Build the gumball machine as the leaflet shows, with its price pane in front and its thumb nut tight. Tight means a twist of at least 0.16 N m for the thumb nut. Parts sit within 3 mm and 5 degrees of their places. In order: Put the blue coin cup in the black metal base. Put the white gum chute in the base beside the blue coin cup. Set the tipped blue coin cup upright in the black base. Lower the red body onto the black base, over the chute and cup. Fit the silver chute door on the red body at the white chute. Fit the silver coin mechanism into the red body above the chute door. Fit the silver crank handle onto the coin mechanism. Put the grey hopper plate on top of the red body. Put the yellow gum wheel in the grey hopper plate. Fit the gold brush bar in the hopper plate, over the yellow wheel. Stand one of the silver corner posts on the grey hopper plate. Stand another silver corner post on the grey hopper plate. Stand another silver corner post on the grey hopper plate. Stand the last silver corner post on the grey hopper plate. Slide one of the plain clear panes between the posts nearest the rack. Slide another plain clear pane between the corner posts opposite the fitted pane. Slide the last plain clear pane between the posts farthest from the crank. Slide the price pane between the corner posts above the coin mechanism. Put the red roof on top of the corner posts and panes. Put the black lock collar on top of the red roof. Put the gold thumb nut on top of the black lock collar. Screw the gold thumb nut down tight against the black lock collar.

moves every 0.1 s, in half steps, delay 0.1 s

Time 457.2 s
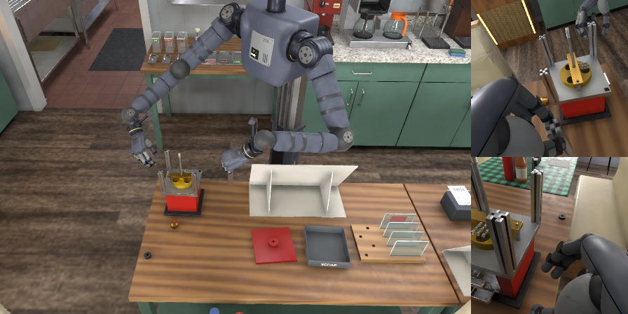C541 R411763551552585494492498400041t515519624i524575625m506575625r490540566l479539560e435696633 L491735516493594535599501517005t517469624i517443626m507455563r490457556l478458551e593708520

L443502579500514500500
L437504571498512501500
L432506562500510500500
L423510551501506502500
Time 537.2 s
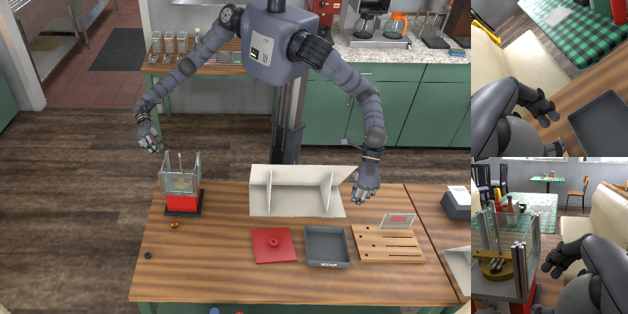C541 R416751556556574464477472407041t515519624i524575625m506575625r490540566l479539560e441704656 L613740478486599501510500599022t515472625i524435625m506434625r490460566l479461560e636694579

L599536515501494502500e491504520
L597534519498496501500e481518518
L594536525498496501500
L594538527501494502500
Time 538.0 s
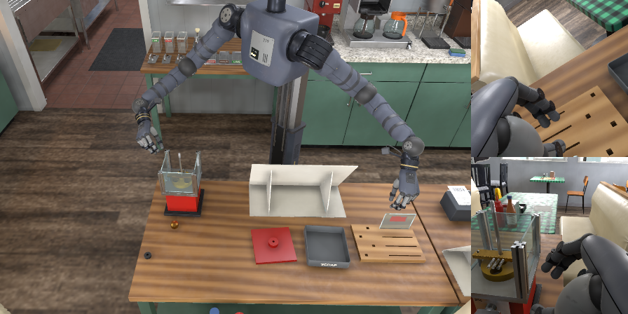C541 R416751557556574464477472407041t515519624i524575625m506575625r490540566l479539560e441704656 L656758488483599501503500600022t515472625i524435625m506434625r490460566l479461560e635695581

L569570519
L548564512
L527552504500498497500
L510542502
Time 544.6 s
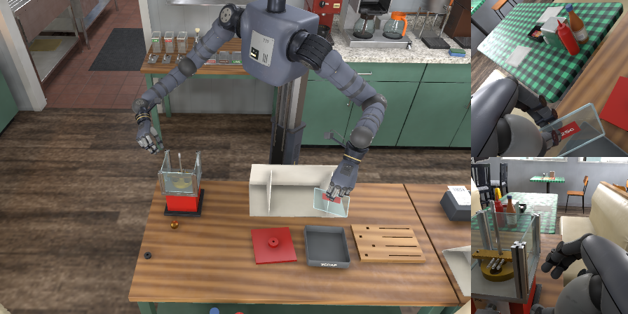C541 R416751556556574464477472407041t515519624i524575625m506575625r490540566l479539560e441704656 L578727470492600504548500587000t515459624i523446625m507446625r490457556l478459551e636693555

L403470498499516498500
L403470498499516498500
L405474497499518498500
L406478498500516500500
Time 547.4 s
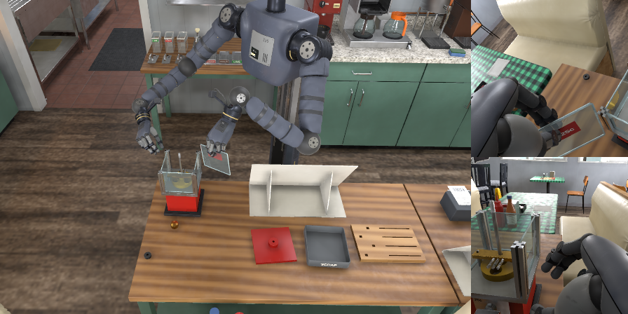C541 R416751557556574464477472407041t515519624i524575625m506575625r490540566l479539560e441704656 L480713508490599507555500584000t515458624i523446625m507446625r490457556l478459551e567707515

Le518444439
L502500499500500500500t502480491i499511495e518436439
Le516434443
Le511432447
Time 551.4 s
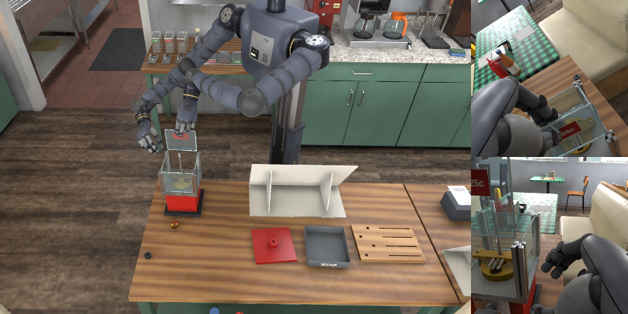C541 R416751556556574464477472407041t515519624i524575625m506575625r490540566l479539560e441704656 L445717541480598499505502600000t516459624i524446625m507446625r490457556l478459551e513663512

L498502507499498498500
L498504507497498497500
L499506506
L501504504499500498500
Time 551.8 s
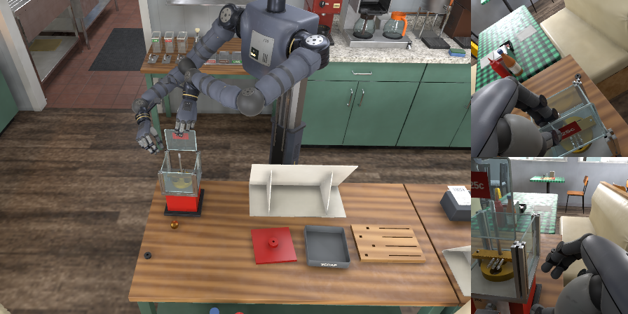C541 R416751557556574464477472407041t515519624i524575625m506575625r490540566l479539560e441704656 L444718543481598498505503600000t516459624i523446625m507446625r490457556l478459551e512664514

hold
hold
hold
L502502499
L502504499
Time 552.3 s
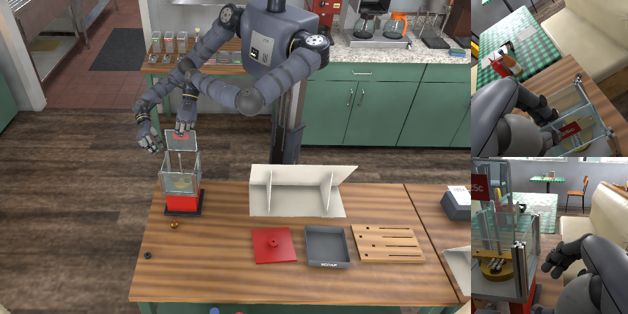C541 R416751556556574464477472407041t515519624i524575625m506575625r490540566l479539560e441704656 L444719543481598498505503600000t516459624i524446625m507446625r490457556l478459551e512664514

L503506500
L501506502
L501506502
L500506500
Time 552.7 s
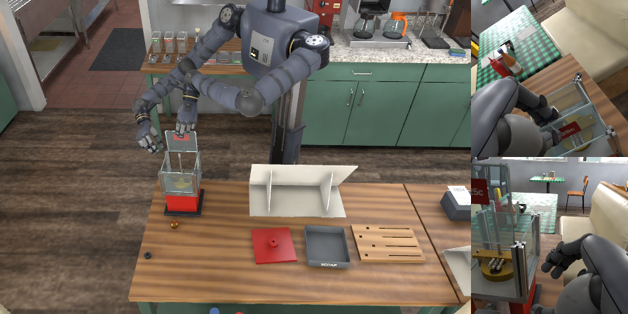C541 R416751556556574464477472407041t515519624i524575625m506575625r490540566l479539560e441704656 L445720543481598498505503600000t516459624i524446625m507446625r490457556l478459551e512665514

L500504500
hold
L500500500
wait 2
L501504502500500503500
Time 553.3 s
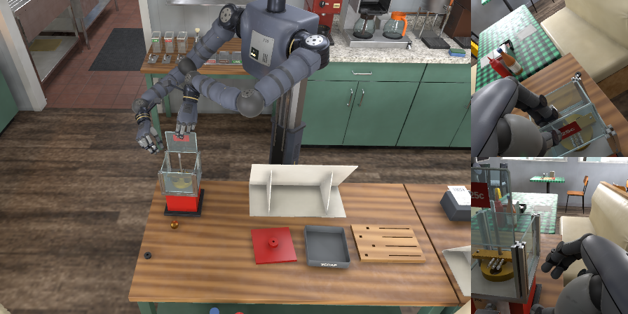C541 R416751556556574464477472407041t515519624i524575625m506575625r490540566l479539560e441704656 L445721543481598498505503600000t516459624i524446625m507446625r490457556l478459551e512665514

L503508503e498498501
L503510503
L501510502498500501500
L500512500
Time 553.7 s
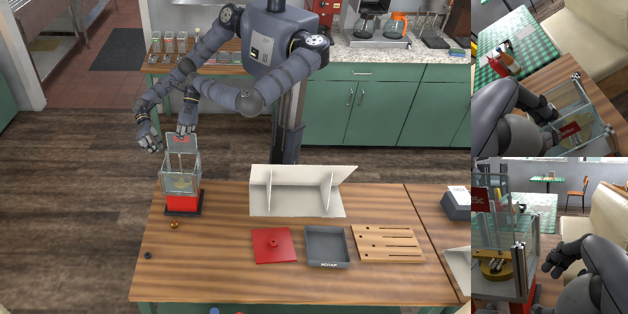C541 R416751557556574464477472407041t515519624i524575625m506575625r490540566l479539560e441704656 L445723543480598497505504600000t516459624i523446625m507446625r490457556l478459551e512666514

L500514500
L501522502
L500528503
L501530502
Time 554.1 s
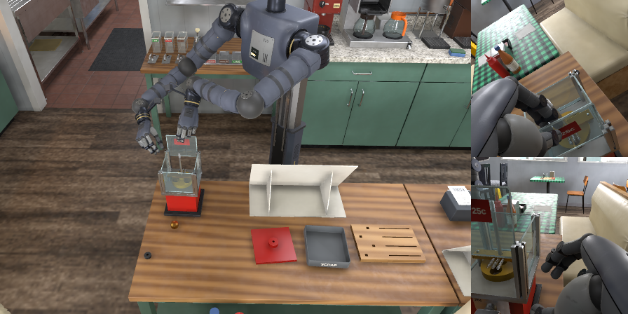C541 R416751556556574464477472407041t515519624i524575625m506575625r490540566l479539560e441704656 L445728544480598497505504600000t516459624i523446625m507446625r490457556l478459551e512668515

L503532500499500498500
L503532500
L501528502
L500528500
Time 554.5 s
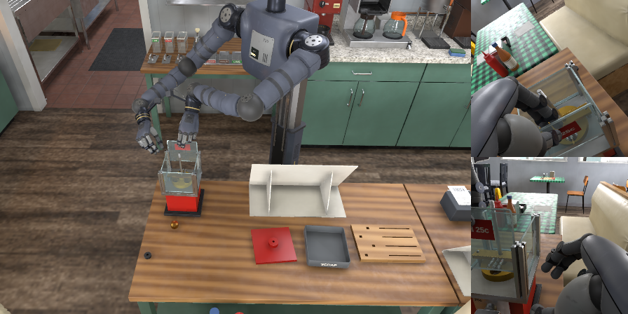C541 R416751556556574464477472407041t515519624i524575625m506575625r490540566l479539560e441704656 L445735544480598496505505600000t516459624i523446625m507446625r490457556l478459551e512672517

L500528500e498508507
L500526500
L500526497
L502530499499500498500
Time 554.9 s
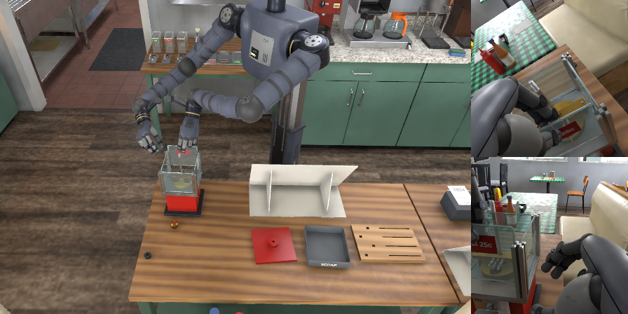C541 R416751557556574464477472407041t515519624i524575625m506575625r490540566l479539560e441704656 L445741543480598496505505600000t516459624i523446625m507446625r490457556l478459551e513674518

L501528502
L501522502
L501514502
L500508500
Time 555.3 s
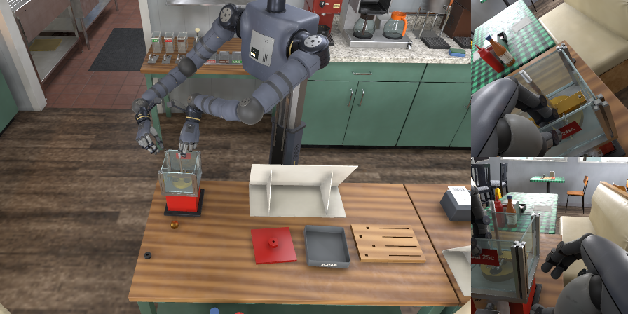C541 R416751557556574464477472407041t515519624i524575625m506575625r490540566l479539560e441704656 L445746543481598495504505600000t516459624i523446625m507446625r490457556l478459551e513677520

hold
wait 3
L501500502t502485494i499508497m499508496
Lt500495498i500503499m499503499
Lt500501500i500499500m500499500
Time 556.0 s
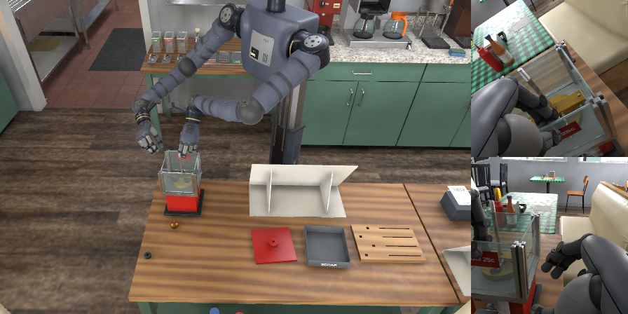C541 R416751557556574464477472407041t515519624i524575625m506575625r490540566l479539560e441704656 L445747544481598496504505600000t516459624i524446625m507446625r490457556l478459551e513678520

Lt500502500i500498500m500498500
Lt500503500i500496500m500496500
Lt500504500i500496500m500496500
Lt500510500i499490500m500490500r500502504l500500503
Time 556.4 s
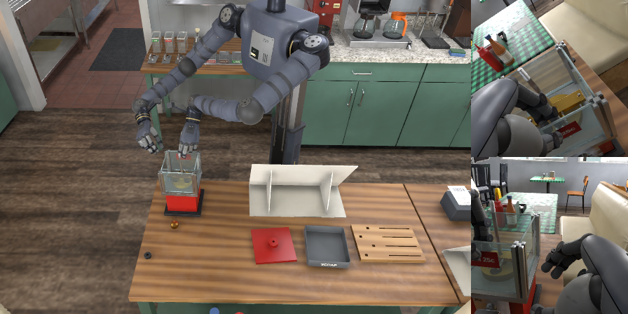C541 R416751556556574464477472407041t515519624i524575625m506575625r490540566l479539560e441704656 L445747544481598496505505600005t515463624i524443625m507443625r490457556l478459551e513678520

Lm500492500r500501504l500501503
Lr500502507l501502506
Li500498500l500501504
Lr500500504l500500503
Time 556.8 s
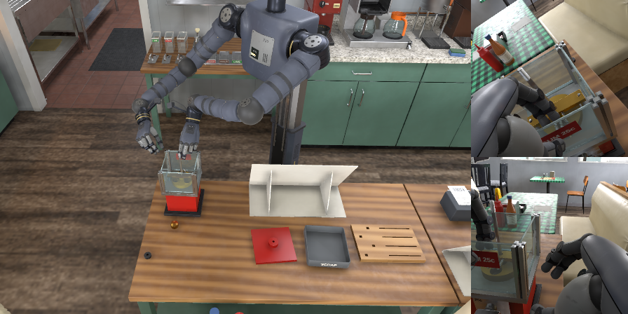C541 R416751556556574464477472407041t515519624i524575625m506575625r490540566l479539560e441704656 L445747544481598496505505600022t515471624i523434625m507435625r490460562l479460556e513678520

Lr500500502l500500502
Lr500500502
Lr500500502
Lr500500502l500500501
L500496500l500500501
L500484500
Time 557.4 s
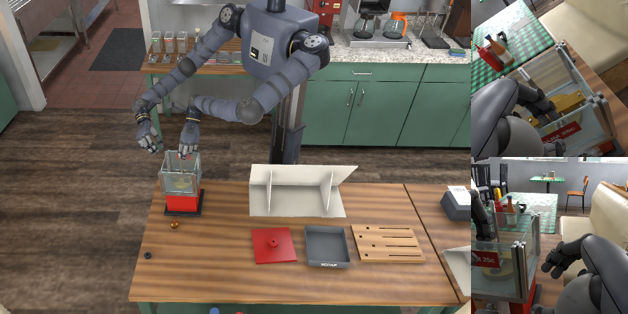C541 R416751556556574464477472407041t515519624i524575625m506575625r490540566l479539560e441704656 L445746544481598496505505600022t516471624i523434625m507435625r490459566l479460559e513677520

L501470502l500501501
L501464502e494478492
L501464502
L502458499502504496500
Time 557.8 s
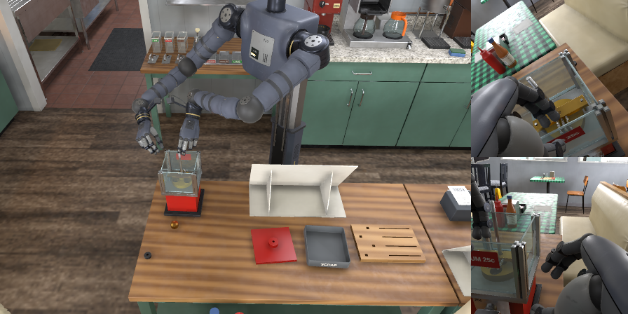C541 R416751556556574464477472407041t515519624i524575625m506575625r490540566l479539560e441704656 L445739544481598496505505600022t516471624i523434625m507435625r490459566l478461560e512673518

L505450496503512495500
L514446492503522495500
L520448489504526492500e520458458
L514468492502516493500
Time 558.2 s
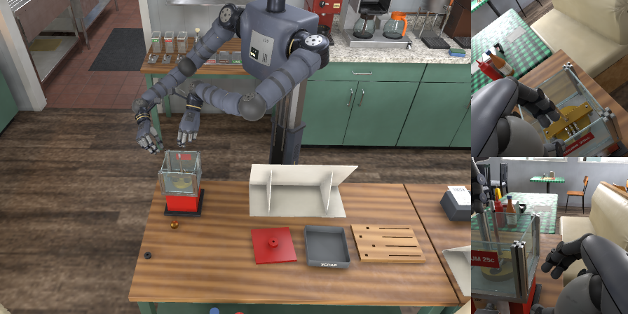C541 R416751556556574464477472407041t515519624i524575625m506575625r490540566l479539560e441704656 L448728543486599500519502598022t516471624i523434625m507435625r490459566l478461560e515666511

hold
hold
L498500501500500500500
L503498497500502500500
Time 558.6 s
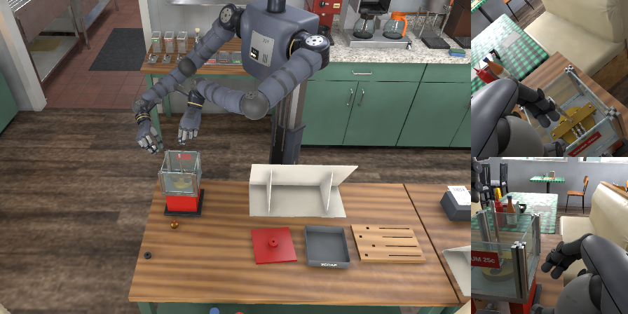C541 R416751557556574464477472407041t515519624i524575625m506575625r490540566l479539560e441705656 L448727542487599501521502598022t516471624i523434625m507435625r490459566l478461560e515665510

L521490478500514497500
L541480455501526494500
L556478435499530493500e574460433
L562480424498530494500
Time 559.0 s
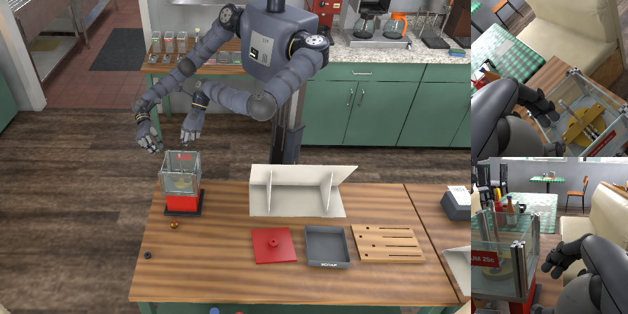C541 R416751557556574464477472407041t515519624i524575625m506575625r490540566l479539560e441705656 L456723534491600502537501593022t516471624i523434625m507435625r490459566l478461560e526660500

R504502502497500500500 L564484420498530494500
R505506506494502499500 L566488422499530493500e608466446
R506508511493502498500 L568494428501524494500
R507508515492502496500 L570500431499518496500t499505500i500496500m500496500e609476469
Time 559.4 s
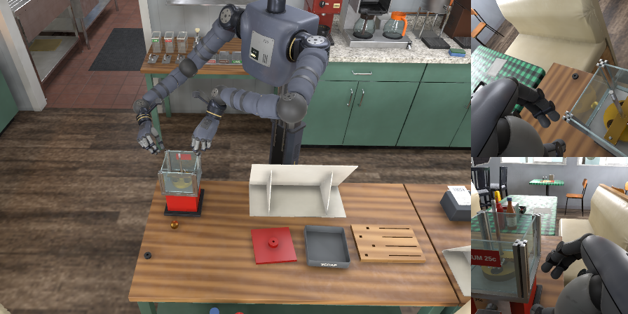C541 R417752557557572461476469408041t515519624i524575625m506575625r490540566l479539560e442706657 L471721516495600503556500583022t516471624i523434625m507435625r490459566l478461560e549653488

R510510515490502498500e514506512 L573510428497516497500t499513500i500488500m500487500
R510510512490504498500 L574516426499514498500t500520500i500480500m500480500
R510510510490504498500 L574520426499512498500e609490495
R506508508490502498500 L572520427499512498500t500510500
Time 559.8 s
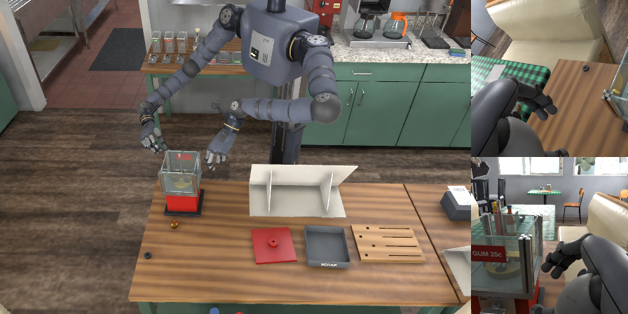C541 R419754560557568454473463411041t515519624i524575625m506575625r490540566l479539560e446708660 L487724500498600502565500576057t515488624i524417626m507417625r490459566l478461560e574650485

R509512505492502496500 L574526433499512498500
R511510504490504498500 L577530436497512497500
R511510504490502498500 L575536437497512497500
R508508504490502498500 L573540441499512498500e570494521
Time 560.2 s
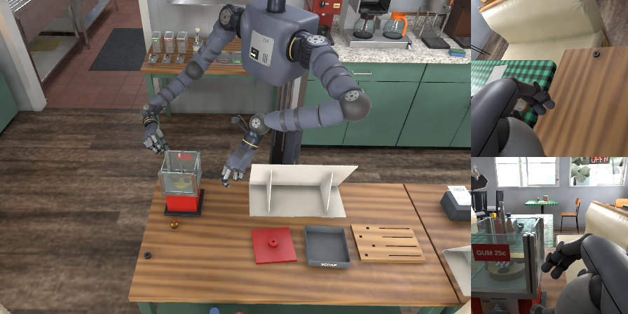C541 R421756561557564448471457415041t515519624i524575625m506575625r490540566l479539560e449711660 L503730485500600501572500570064t515492624i523414625m507414625r490459566l478461560e594649488

R507510502490502498500 L574544451500508500500
R507510502490504498500 L576548460500504500500
R508510501492504496500 L576560470
R508510501492502496500 L574568477
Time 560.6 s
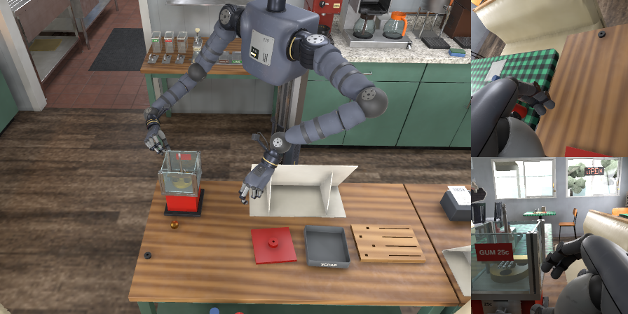C541 R423758561557558442468452419041t515519624i524575625m506575625r490540566l479539560e453713658 L520742476500600501575500566064t515492624i523414625m507414625r490459566l478461560e606650493

R507512502490502498500 L568576479
R506512501492502499500 L561580480498500501500
R506508501493502498500 L550588483
R504504499496502498500 L541594487
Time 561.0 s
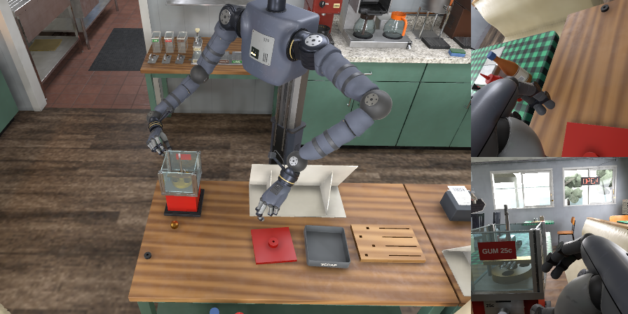C541 R424760561557554438466447422041t515519624i524575625m506575625r490540566l479539560e455714656 L534760471500600500575500566064t515492624i523414625m507414625r490459566l478461560e609655494

R503502500 L534596491
L528592493e474554500
L517576499
L506554501
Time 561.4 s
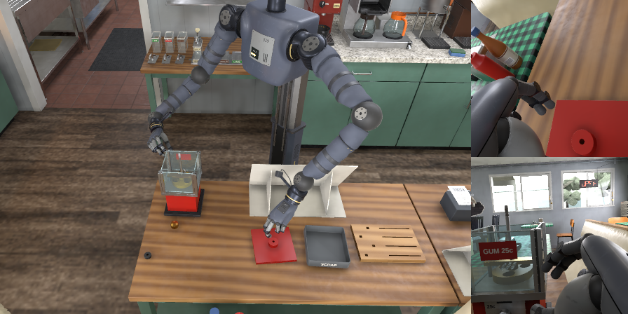C541 R425760561557553437465447423041t515519624i524575625m506575625r490540566l479539560e456715656 L540780470500600500575500566064t515492624i523414625m507414625r490459566l478461560e604666495

L501528502
L501508502499502498500
hold
L500498500500500500500
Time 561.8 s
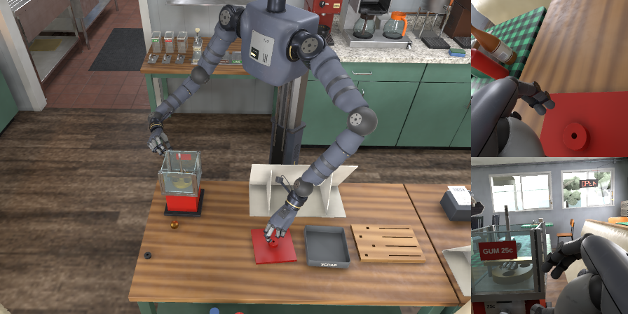C541 R425760561557553438465447423041t515519624i524575625m506575625r490540566l479539560e456715656 L540783470500600500575500566064t515492624i523414625m507414625r490459566l478461560e602669495

L499500498
L497508500
L497516503
L495524504
L495532504
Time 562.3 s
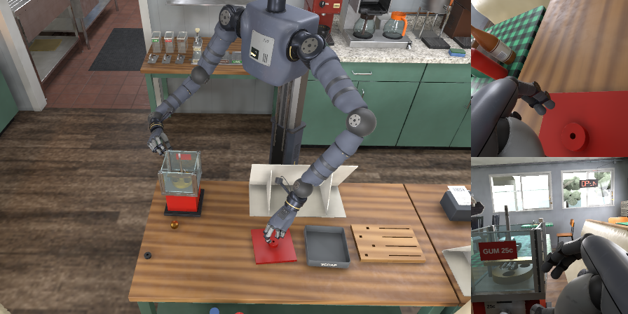C541 R425760561557553438465447423041t515519624i524575625m506575625r490540566l479539560e456715656 L540786470500600500575500566064t515492624i523414625m507414625r490459566l478461560e601672496

L497536503
L497536503
L497534500
L499532498
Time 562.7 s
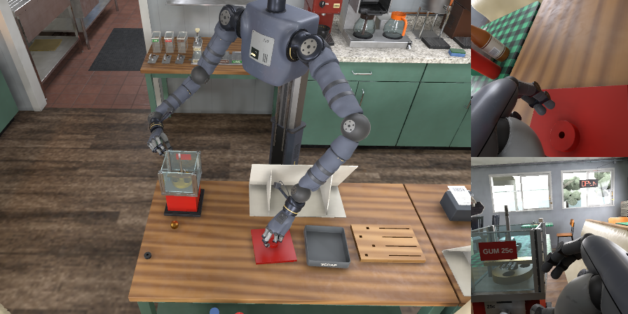C541 R425760561557553438465447423041t515519624i524575625m506575625r490540566l479539560e456715656 L539794471500600500575500566064t515492624i523414625m507414625r490459566l478461560e598679498

L499526498
L500520500
hold
L500502500
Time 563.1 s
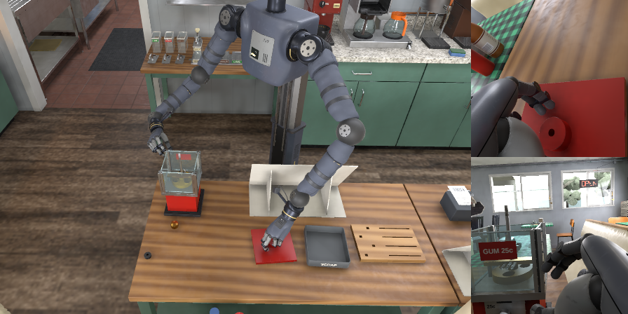C541 R425760561557553438465447423041t515519624i524575625m506575625r490540566l479539560e456715656 L538799470500600500575500566063t515492624i523414625m507414625r490459566l478461560e597683500

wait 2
L501502502m499500501
Lt500495500i500504500m499504501
Li500505500m500505500
Lt500495500
Lt500496500i500505500m500505500
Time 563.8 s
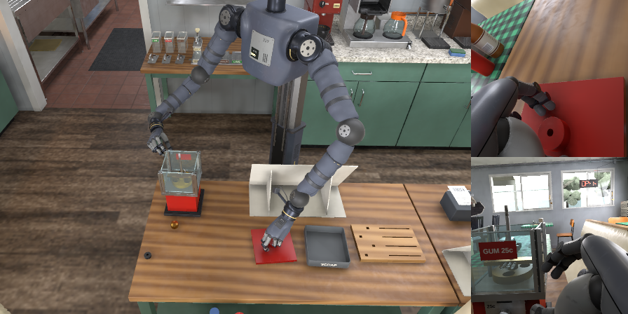C541 R425760561557553437465447423041t515519624i524575625m506575625r490540566l479539560e456715656 L538799471500600500575500566057t515489624i523418625m506417625r490459566l478461560e597683500

Lt500496500i500505500m500505500
Lt500496500m500505500
Lt500496500i500505500m500505500
Lt500496500i500505500m500505500
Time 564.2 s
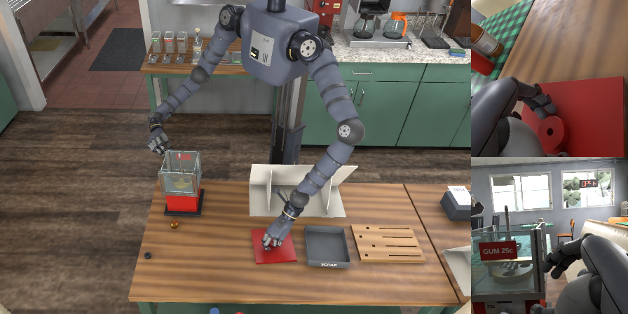C541 R425760561557553437465447423041t515519624i524575625m506575625r490540566l479539560e456715656 L539799471500600500575500566049t515486624i524422625m506423625r490459566l478461560e597683500

L502492499t500495500i500505500m500505500
L502484499i500505500m500505500
L499476498t500496500i500505500m500505500
L498476504t500496500i500505500m500505500e502474486
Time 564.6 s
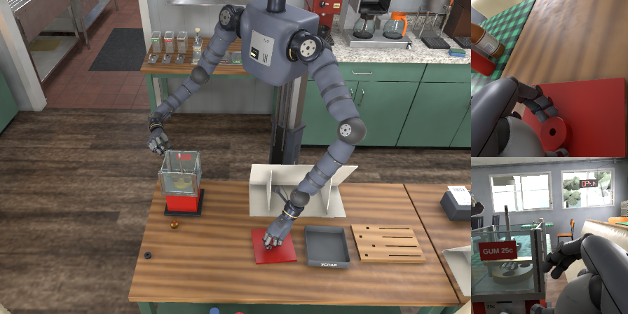C541 R425760561557553438465447423041t515519624i524575625m506575625r490540566l479539560e456715656 L539797470500600500575500566039t515482624i524428625m506429625r490459566l478461560e598680498

L497474503t500495500i500505500m500505500
L500476500t500495500i500505500m500505500
L500486500t500495500i500505500m500505500
Lt500495500i500506500m500505500
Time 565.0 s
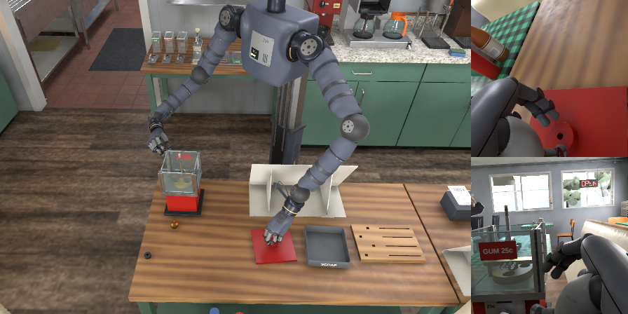C541 R425760561557553438465447423041t515519624i524575625m506575625r490540566l479539560e456715657 L538791471500600500575500566027t515476625i524434626m506435625r490459566l478461560e599676496

Lt500495500i500506500m500505500
Lt500495500i500506500m500505500
Lt500495500i500506500m500505500
Lt500495500i500506500m500505500
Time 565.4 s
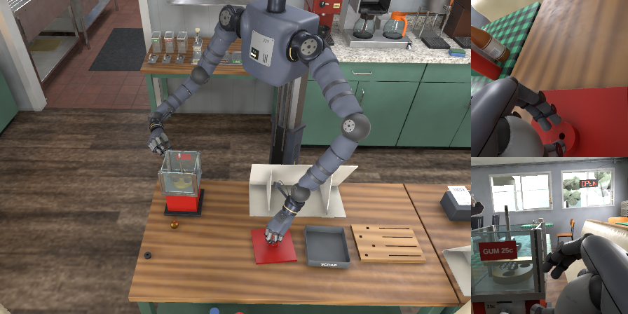C541 R425760561557553438465447423041t515519624i524575625m506575625r490540566l479539560e456715657 L538791471500600500575500566015t515471625i524441626m506441625r490459566l478461560e599676496

Lt500495500i500506500m500505500
Lt500495500i500506500m500505500
Lt500494500m500505500
Lt500499500i500498500m500496500
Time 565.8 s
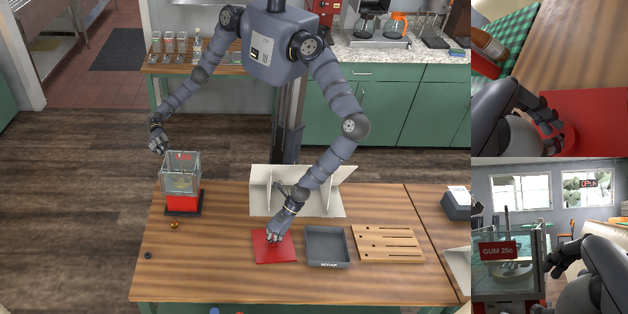C541 R425760561557553438465447423041t515519624i524575625m506575625r490540566l479539560e456715656 L538791471500600500575500566003t515465625i524448626m506447625r490459566l478461560e599676496

Lt500509500i500485500m500486500
Lt500519499i500479500m500482499
Lt500524500i501475500m500475500
Li500483499
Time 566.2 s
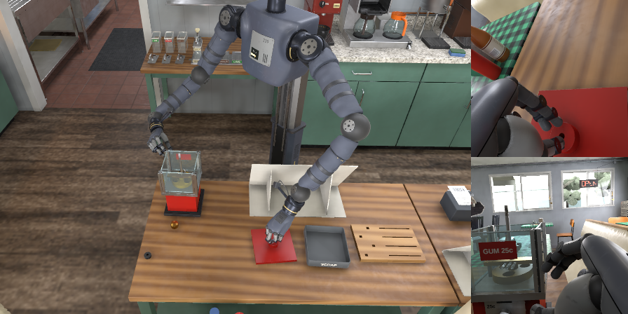C541 R425760561557553438465447423041t515519624i524575625m506575625r490540566l479539560e456715656 L538791471500600500575500566027t515475624i524434626m506433625r490459566l478461560e599676496

Li500488499
hold
hold
hold
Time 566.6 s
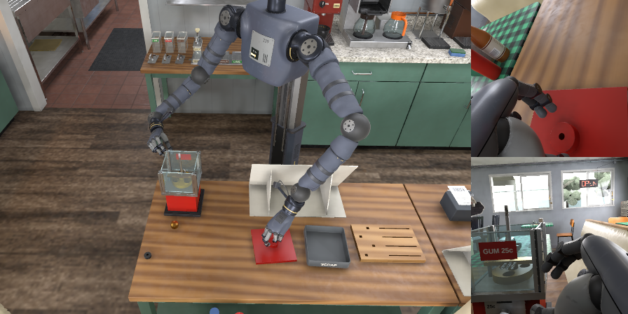C541 R425760561557553438465447423041t515519624i524575625m506575625r490540566l479539560e456715656 L538791471500600500575500566056t515489625i524418626m506418625r490459566l478461560e599676496

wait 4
L500506500
L500512500
L498514501
L500514500
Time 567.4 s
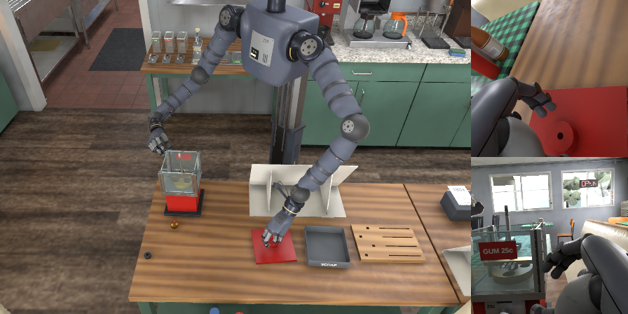C541 R425760561557553438465447423041t515519624i524575625m506575625r490540566l479539560e456715656 L538793471500600500575500566056t515489625i524418625m506418625r490459566l478461560e598678497

L500516500
L502520499
L502520499
L502516499
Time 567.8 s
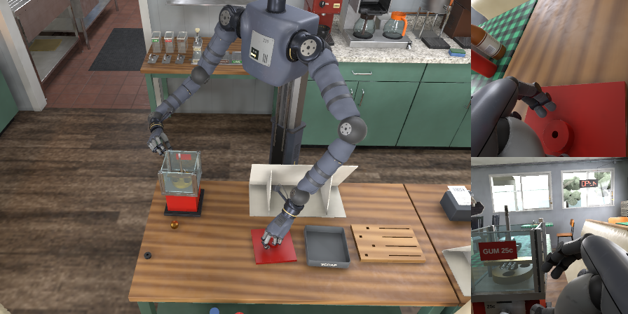C541 R425760561557553438465447423041t515519624i524575625m506575625r490540566l479539560e456715657 L539797471500600500575500566056t515489625i524418625m506418625r490459566l478461560e597682498

L501510502
hold
hold
Lt500496500i500503500m500502500
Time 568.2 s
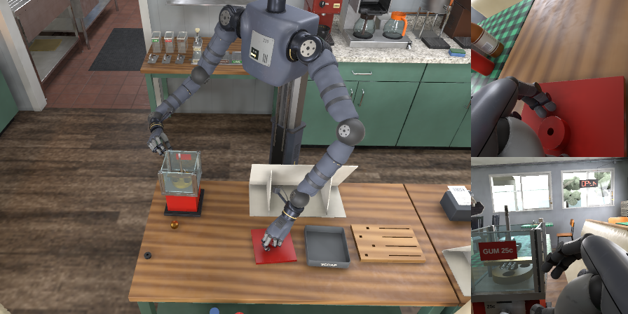C541 R425760561557553438465447423041t515519624i524575625m506575625r490540566l479539560e456715656 L539799471500600500575500566056t515488625i524418625m506418625r490459566l478461560e597683499

Lt500494500i500505500m500505500
Li500505500
Lt500495500i500505500m500505500
Lt500496500i500505500m500505500
Lt500496500i500505500m500505500
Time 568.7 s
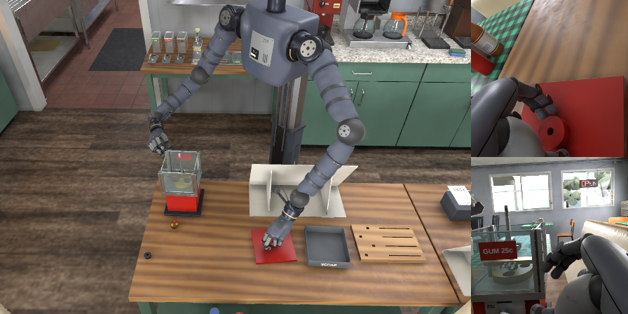C541 R425760561557553438465447423041t515519624i524575625m506575625r490540566l479539560e456715656 L539799471500600500575500566043t515482625i524425626m506424625r490459566l478461560e597683499

Lt500496500i500505500m500505500
Lt500495500i500505500m500505500
Lt500500499i500505500m500505500
Li500506500m500505500
Lt500490498i499504499m500504499r500500499
